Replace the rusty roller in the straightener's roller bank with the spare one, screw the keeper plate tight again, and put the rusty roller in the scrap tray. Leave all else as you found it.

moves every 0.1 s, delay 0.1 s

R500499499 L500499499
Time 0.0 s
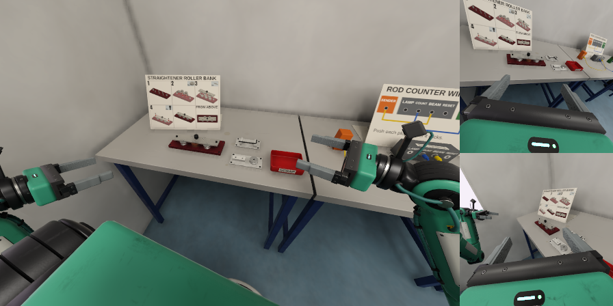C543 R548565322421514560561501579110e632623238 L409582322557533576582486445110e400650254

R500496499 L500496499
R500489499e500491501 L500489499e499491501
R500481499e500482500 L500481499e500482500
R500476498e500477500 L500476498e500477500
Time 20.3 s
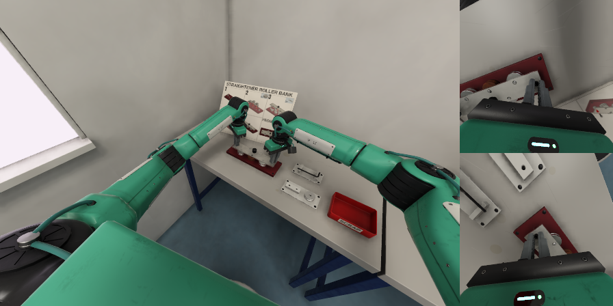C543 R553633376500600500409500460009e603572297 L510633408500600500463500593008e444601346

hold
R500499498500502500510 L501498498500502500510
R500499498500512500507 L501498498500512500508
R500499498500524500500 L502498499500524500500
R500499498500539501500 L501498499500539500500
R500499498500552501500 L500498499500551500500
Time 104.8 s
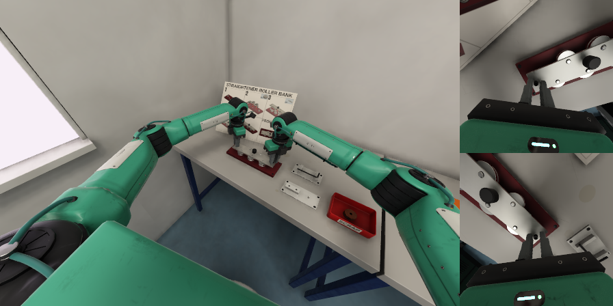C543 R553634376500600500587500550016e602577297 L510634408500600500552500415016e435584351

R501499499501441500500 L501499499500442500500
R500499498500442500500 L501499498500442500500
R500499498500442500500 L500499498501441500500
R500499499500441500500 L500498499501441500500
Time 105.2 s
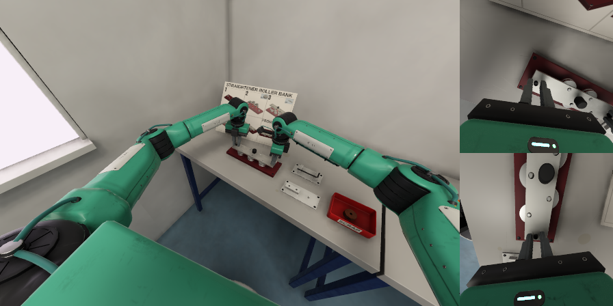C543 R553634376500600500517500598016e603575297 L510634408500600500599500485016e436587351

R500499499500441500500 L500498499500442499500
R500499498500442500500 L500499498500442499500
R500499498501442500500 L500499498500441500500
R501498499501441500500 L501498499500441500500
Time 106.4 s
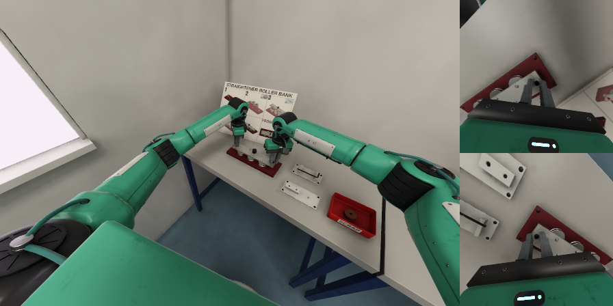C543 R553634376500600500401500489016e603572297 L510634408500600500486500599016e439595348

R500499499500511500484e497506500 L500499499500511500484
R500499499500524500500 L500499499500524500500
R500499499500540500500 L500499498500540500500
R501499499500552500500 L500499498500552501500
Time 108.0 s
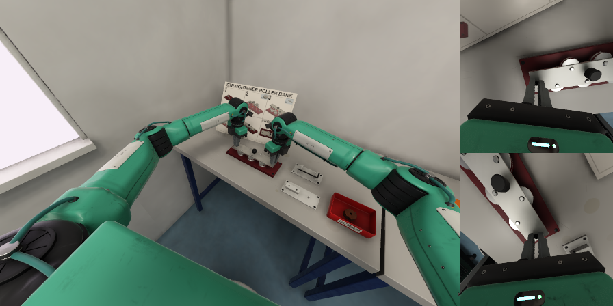C543 R553634376500600499595500531009e603578297 L510634408500600500533500406008e435583352

R501498501501559500500 L500500498500559501500
R501498501501559500500 L500500498500559501500
R501498501501559500500 L500500498499558501500
R502498501500558500500 L500500498499558501500
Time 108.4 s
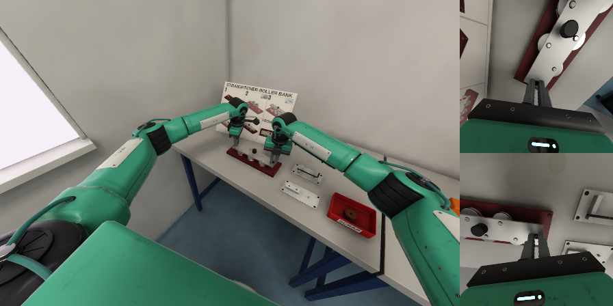C543 R553634376500600499585499447009e602581296 L510634408500600500449500414008e434580352

R502498501500559500500 L500500498499559501500
R502498500501559500500 L500500498499559501500
R502498500501559500500 L500500497499559501500
R502498500500557500500 L500500497500557501500
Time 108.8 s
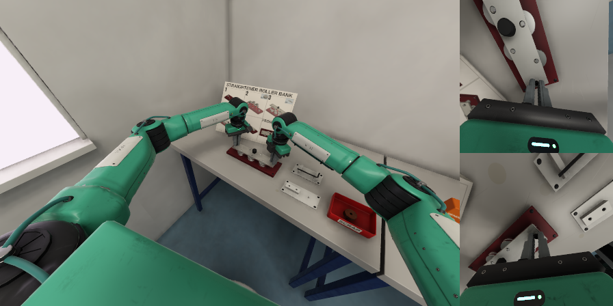C543 R553635376500600500514500401009e601584296 L510634408500600500401500484008e434578353

R502498500500548500500 L500500497500548501500
R502498500500536500500 L500500497499535501500
R502498500500520500500 L500500497499520501500
hold
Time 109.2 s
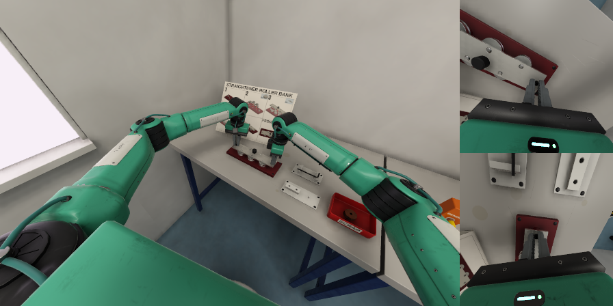C543 R553635376499600499460499408009e600586296 L510634408500600500408500538008e434576353

hold
R502498499501500499500
hold
hold
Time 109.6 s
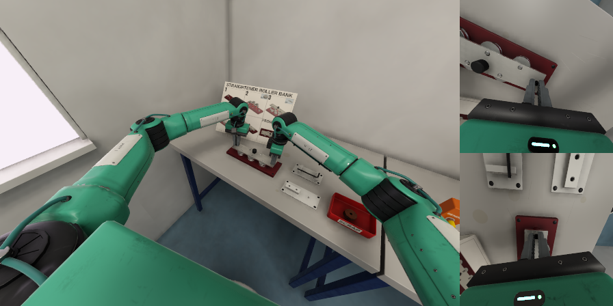C543 R553635376500600500460500408009e600586295 L510634408500600500408500538008e434576353

L500499498500500500500
hold
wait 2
L500499498500500500500
hold
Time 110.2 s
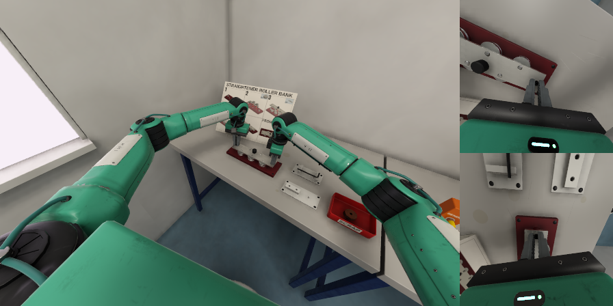C543 R553635376500600500460500408009e600585295 L510634408500600500408500539008e434576353

hold
hold
R502498499500498500510 L500499498500497500510
R502498499500489500507 L500499498500487500508
R501499499500476500500 L500500498500475500500
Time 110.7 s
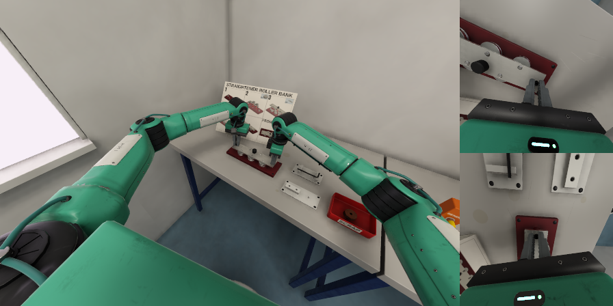C543 R553634376500600499462499407019e600585296 L510634408500600500407500536018e434577353

R501499499501460500500 L500499498500461500500
R500499499501448500500 L500499499500448500500
R501499499501443499500 L500499499500443500500
R500499498500442500500 L500499498500442499500
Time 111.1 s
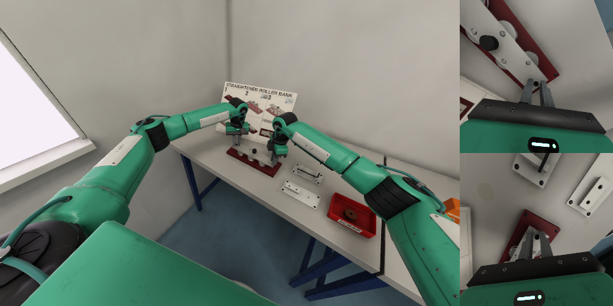C543 R553634376500600500524500403016e601582296 L510634408500600500404500474016e434578353

R501499498500442500500 L500498498501441499500
R500498499501441500500 L500498499501441500500
R500499499501441500500 L501498499500441500500
R500499498500441500500 L501499498500442499500
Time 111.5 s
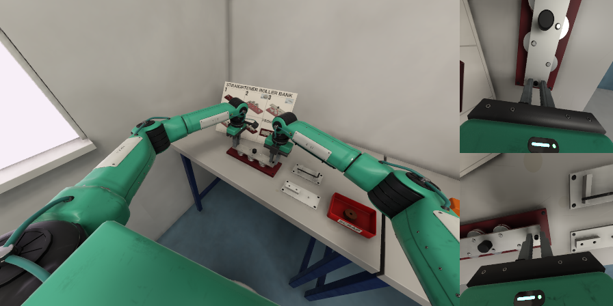C543 R553634376500600500590500456016e602579296 L510634408500600500458500409016e434580352

R501499498500441500500 L500499498500442500500
R501498499501442500500 L500499499501441500500
R500499499501442500500 L501498499501441500500
R500499499500442500500 L501499498500442499500
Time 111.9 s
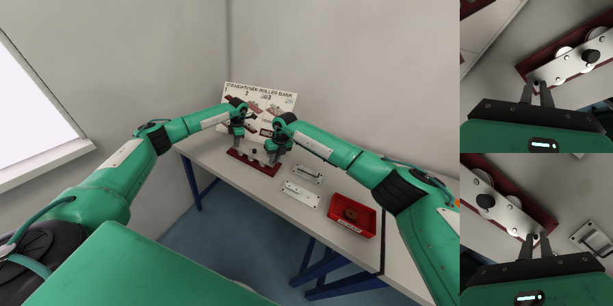C543 R553634376500600500591500540016e603577297 L510634408500600500543500410016e435582352

R500499499500441500500 L501499499500442499500
R500499498500441500500 L500499499500441500500e507510498
R500499498501441500500 L501498498501441500500
R501499498501441500500 L501499498501441500500
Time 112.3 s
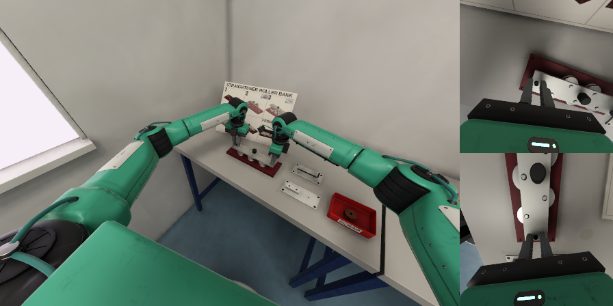C543 R553634376500600500528500596016e603575297 L510634408500600499597499474016e435585351

R501499498500441500500 L500499499500441500500
R500499499500442500500 L500499499500442500500
R500499499500442500500 L500499499500442500500
R500499499500441500500 L500499498500441500500
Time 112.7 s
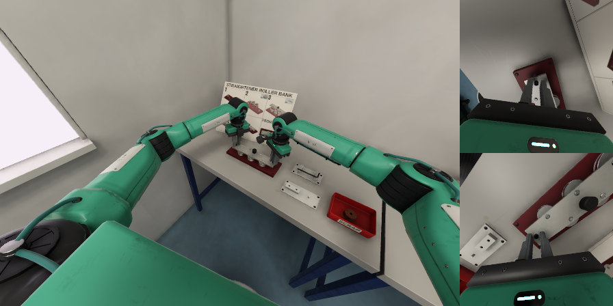C543 R553634376500600500436500577016e603573297 L510634408500600500575500566016e436588350

R500498499500441500500 L501498498501441500500
R500498498501443500500 L501498499501443500500
R501499498501452500500 L501499499500453499500
R501500498500464500500 L500499498500464500500
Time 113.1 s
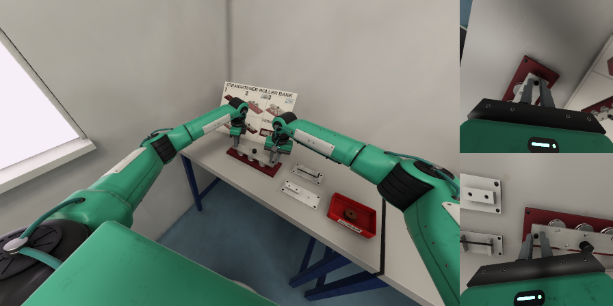C543 R553634376500600500400500506016e603572297 L510634408500600500504500600016e438591349

R500499499500481500500 L500499498500480500500
R500499499500494500500
R500499499500499500500
hold
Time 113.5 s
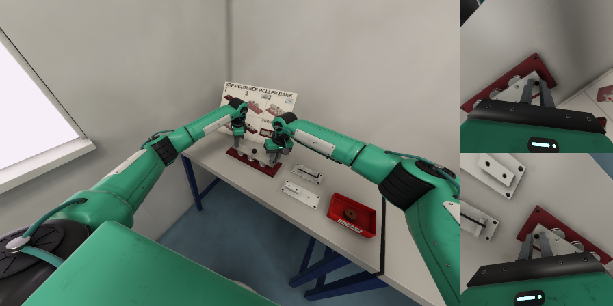C543 R553634376500600500401500489016e603571297 L510634408500600500486500599016e438592349

hold
R500499498500511500484 L500498499500511500484
R500499498500524500500 L500499499500524500500
R501499498500540500500e498507500 L500499499500539501500
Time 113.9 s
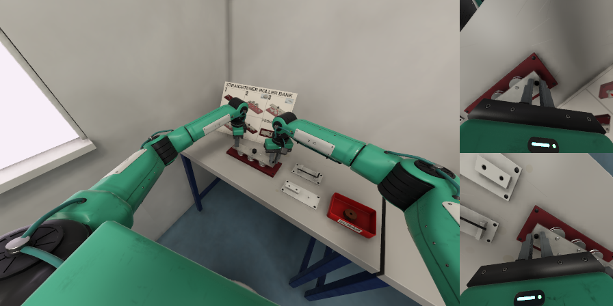C543 R553634376500600500400500505009e603571297 L510634408501600500504500600008e437591349

R501499499500552500500 L500499498500551501500
R501499499500557500500 L500499498500557501500
R500499499500558500500 L500499498500559500500
R500499499500559500500 L500499498500559500500
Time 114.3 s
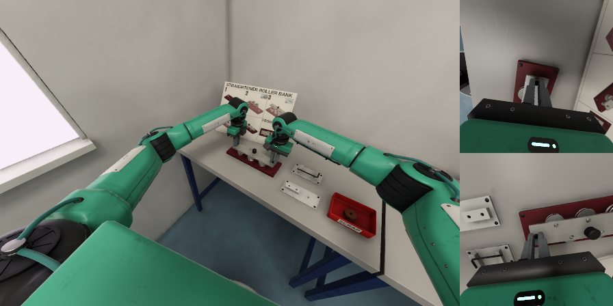C543 R553634376500600500444500583009e603574297 L510634408500600500582500558008e436588350

R500499499500559500500 L500499498500558501500
R500499499500558501500 L500499498500558501500
R500499499500558501500 L500499499500559500500e503498501
R500499500500559500500 L500499499500559500500
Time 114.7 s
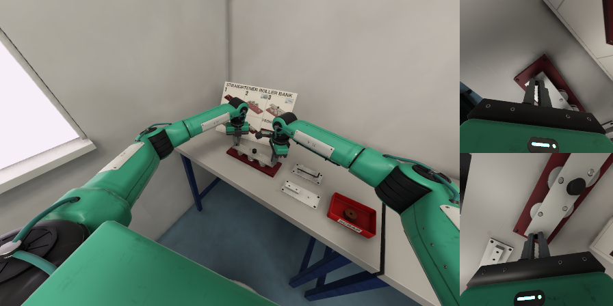C543 R553634376500600500516500599009e603575297 L510634408500600500599500485008e435585351

R500499500500559500500 L500499499500559501500
R500499500500559500500 L500500498500559501500
R500499500501559500500 L501500498500558501500
R500499500501559500500 L501500498499558501500
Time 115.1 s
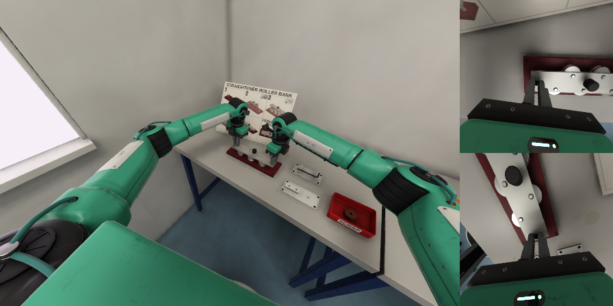C543 R553635376500600500591500540009e603577297 L510634408500600500543500410008e435583352

R501499500501558500500e496508501 L501500498499559501500
R501499501500558500500 L501500498499559500500
R501499501500559500500 L500500498499559500500
R501499501501559500500 L500500498500559501500
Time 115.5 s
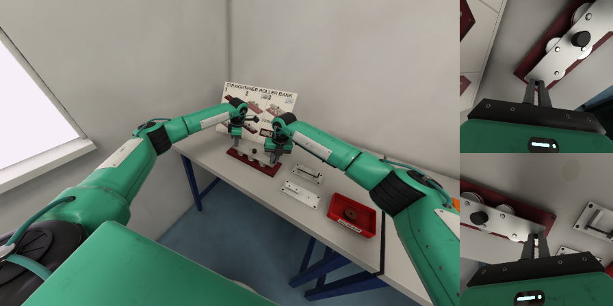C543 R553635376500600499594499466009e602579297 L510634408500600500468500405008e434580352

R501499501501558500500 L500500498500558501500
R502499500501559500500 L500500498499558501500
R502499500501559500500 L500500497499559501500
R502499500500559500500 L500500497499559501500
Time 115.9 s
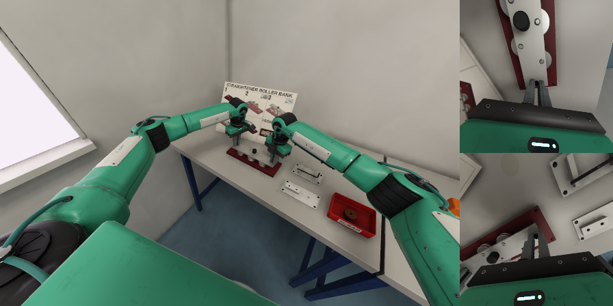C543 R553635376500600500535500406009e602582296 L510634408500600501407500463008e434578353

R502499500500557500500 L500500497499556501500
R502499500500548500500 L500500497500547501500
R502499500500536500500e495508500 L500500497500536501500
R502499500500520500500 L500500497499520501500
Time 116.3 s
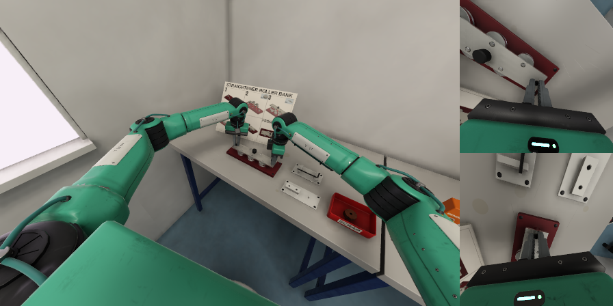C543 R553635376500600499462499407009e601585296 L510634408501600501407500536008e433576353

L499500497499507501500
hold
hold
R501499499500500500500 L500499499500500500500
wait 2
